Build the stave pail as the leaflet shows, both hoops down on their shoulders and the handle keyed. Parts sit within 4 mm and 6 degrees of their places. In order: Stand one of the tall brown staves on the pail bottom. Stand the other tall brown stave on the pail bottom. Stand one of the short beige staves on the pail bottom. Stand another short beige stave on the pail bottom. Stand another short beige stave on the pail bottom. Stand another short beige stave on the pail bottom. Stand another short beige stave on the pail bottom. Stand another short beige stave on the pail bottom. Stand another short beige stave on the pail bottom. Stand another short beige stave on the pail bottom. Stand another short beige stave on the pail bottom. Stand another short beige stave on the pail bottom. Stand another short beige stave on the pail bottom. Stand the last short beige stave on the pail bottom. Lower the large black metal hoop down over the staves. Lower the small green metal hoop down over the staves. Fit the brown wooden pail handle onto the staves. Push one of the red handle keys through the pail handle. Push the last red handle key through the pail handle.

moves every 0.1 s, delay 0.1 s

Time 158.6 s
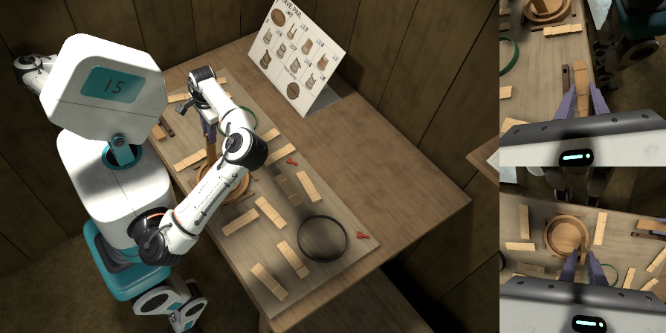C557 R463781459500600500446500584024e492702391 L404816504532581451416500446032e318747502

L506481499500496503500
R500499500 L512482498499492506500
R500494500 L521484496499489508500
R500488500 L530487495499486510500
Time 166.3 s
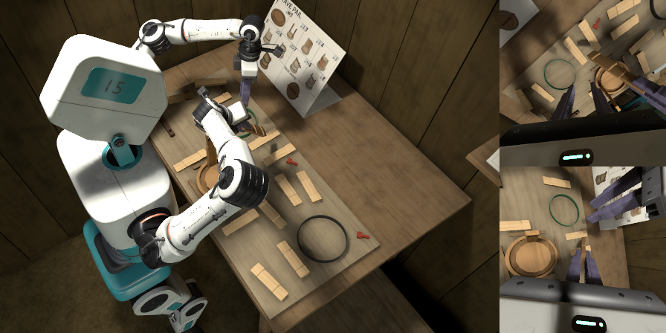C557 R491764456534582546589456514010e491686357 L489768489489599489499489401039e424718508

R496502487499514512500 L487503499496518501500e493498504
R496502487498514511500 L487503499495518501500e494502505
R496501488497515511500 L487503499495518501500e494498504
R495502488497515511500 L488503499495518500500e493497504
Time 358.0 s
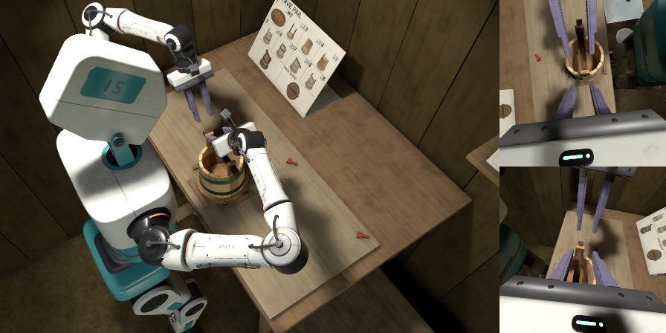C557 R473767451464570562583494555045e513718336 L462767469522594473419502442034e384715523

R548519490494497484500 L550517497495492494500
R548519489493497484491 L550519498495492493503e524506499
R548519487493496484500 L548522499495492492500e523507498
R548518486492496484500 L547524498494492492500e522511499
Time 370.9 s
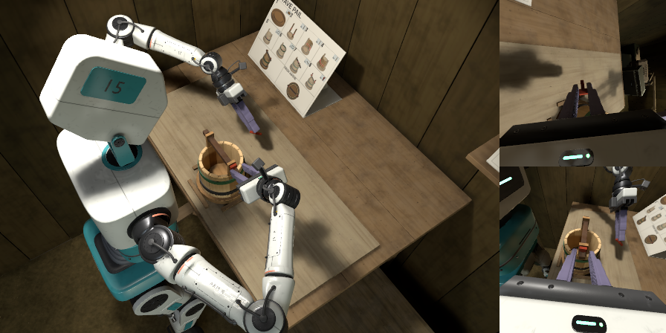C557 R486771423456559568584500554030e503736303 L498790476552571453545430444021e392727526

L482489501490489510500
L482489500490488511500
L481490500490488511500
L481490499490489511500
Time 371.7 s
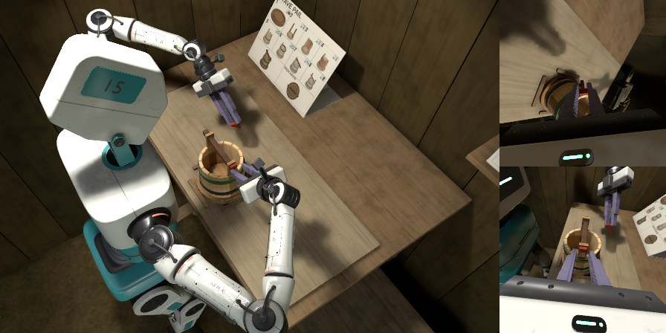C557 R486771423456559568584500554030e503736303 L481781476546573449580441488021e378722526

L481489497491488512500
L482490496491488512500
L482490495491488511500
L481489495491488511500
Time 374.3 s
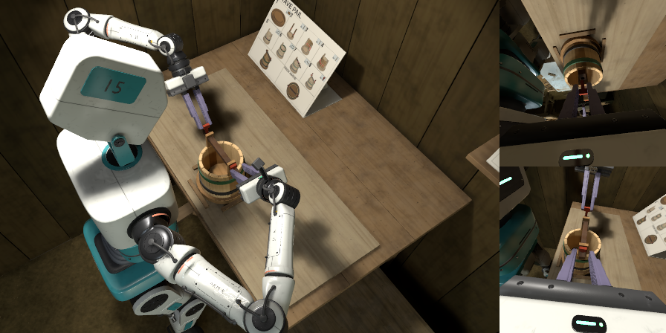C557 R486771423456559568584500554030e503736303 L460770463536574444584500554021e365720524

L500506500
L499506500
L500506500
hold
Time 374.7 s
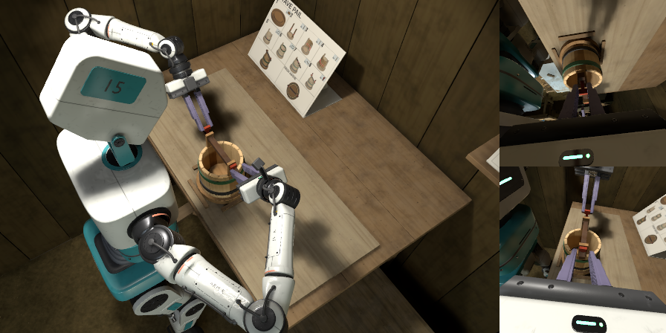C557 R486771423456559568584500554030e503736303 L461773463536575444584500555021e365720525

L500501500
hold
hold
R504497494 L500504500
R509492487 L500507500
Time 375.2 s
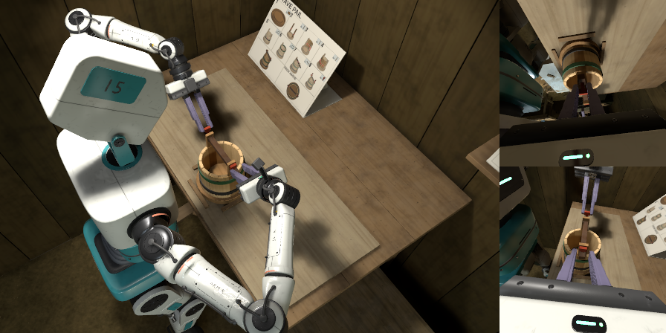C557 R486771422456559568584500554030e502737302 L461773463536575445584500555021e365721525

R515486478 L500508500
R520482470 L500508500
R522481467 L500506500
R521481468 L500504500500500500515
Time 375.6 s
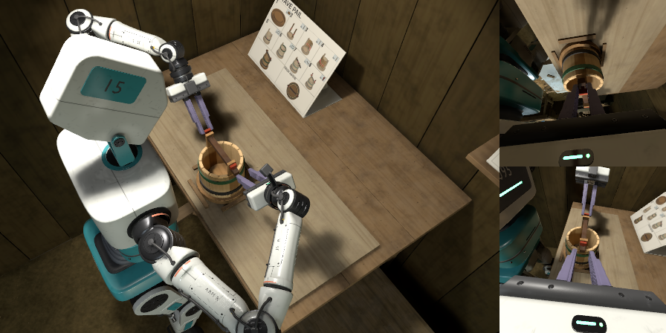C557 R493764411456558568584500554030e496739295 L461777463536575444584500554021e365722525

R516485475
R510490484 L500501500
R505495493
hold
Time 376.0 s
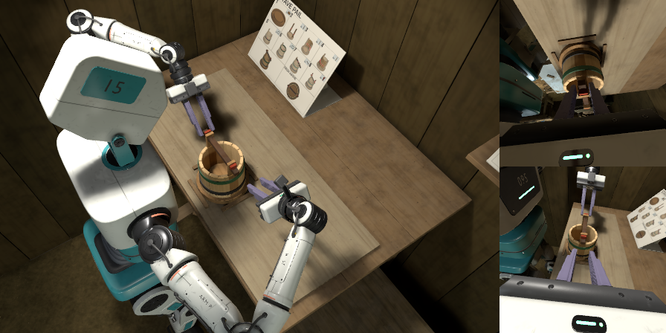C557 R499758402456558568584500554030e494740293 L461778463536575444584500554036e365722525

hold
L499499500
L497493503
L495487508
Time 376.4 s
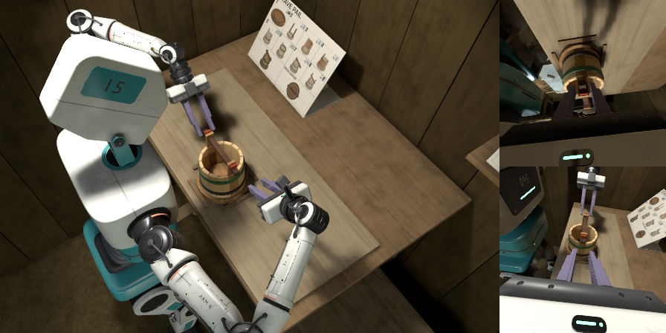C557 R499758402456559568584500554030e494740293 L460777464536575444584500554036e364722525

R500500500 L490481517
L484479525
L478482533
L475486537
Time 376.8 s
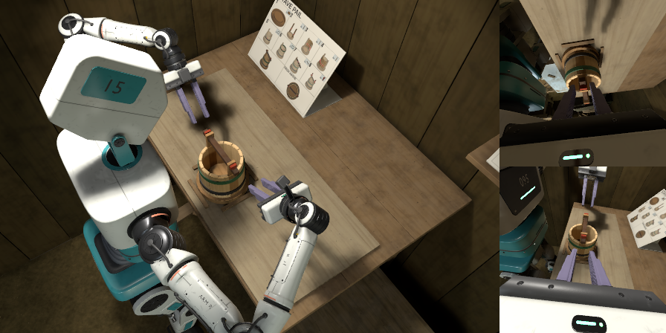C557 R500758402456559568584500554030e494740293 L453768474537575445584500555036e355727524

L479490530
L486494520
L494498510
hold
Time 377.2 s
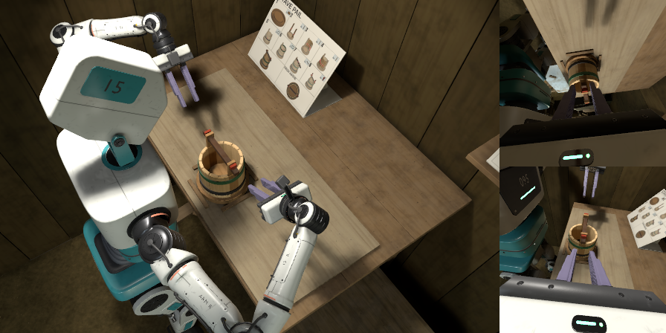C557 R499758402456559568584500554030e494740293 L447765484537575444584500555036e349733523

L500500500
hold
hold
hold
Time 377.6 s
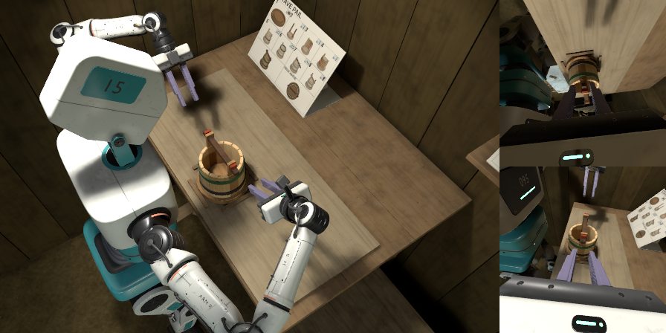C557 R499758402456559568584500554030e494740293 L447765484536575444584500554036e349732523

hold
hold
hold
hold
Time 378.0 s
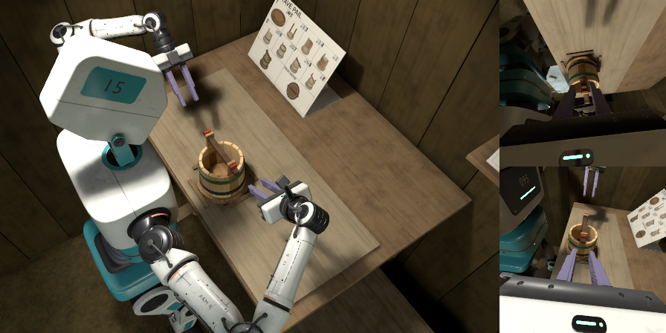C557 R499758402456559568584500554030e494740293 L447765484536575444584500555036e349732523

done
